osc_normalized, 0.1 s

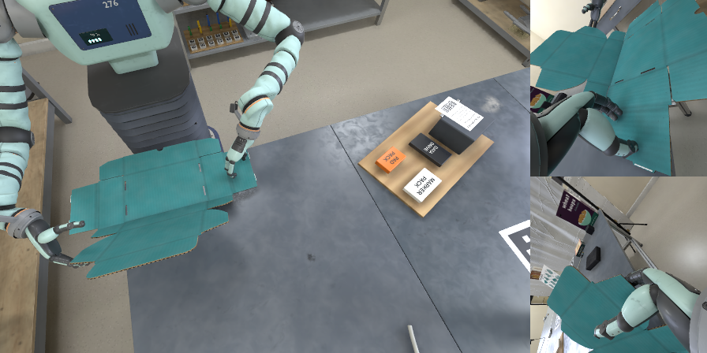R 597 -155 907, 21 98 1, 76 -15 -63, 69, tips 12 -2 105, 18 80 105, 3 81 105. L 438 219 775, 0 0 -100, -65 76 0, 48, tips 12 -9 104, 18 -69 105, 4 -69 105. Base. Camera 868 176 1483, -46 14 -88, 31 95 -2

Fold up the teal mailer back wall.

[-0.001, 0.000, 0.006, -0.008, -0.012, 0.014, -0.22, 0.000, 0.027, 0.000, 0.000, -0.022, 0.000, 0.000, -0.022, 0.000, 0.000, 0.000, 0.000, 0.000, 0.000, 0.000, -0.20, 0.000, 0.000, 0.000, 0.001, -0.005, 0.006, 0.000, 0.000, 0.006, 0.000, 0.000, 0.000]
